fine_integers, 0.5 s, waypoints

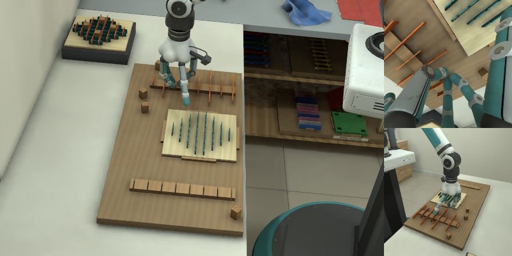R 616 61 91, 0 0 -100, 98 19 0, 7, tips 0 -11 146, 112 -36 130, 7 9 147, -7 9 147, -113 -37 129. Camera 292 1443 1068, 15 -77 -63, -97 -25 7
61643,6104,9073,-19919,-24266,54,712,0,-1119,14641,11158,-3623,13039,709,922,14721,-744,923,14695,-11256,-3665,12898

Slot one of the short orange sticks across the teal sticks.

63183,-442,8296,-20032,-24211,-36,625,0,-1128,14643,11367,-3694,12823,629,877,14688,-711,880,14713,-11195,-3606,12949
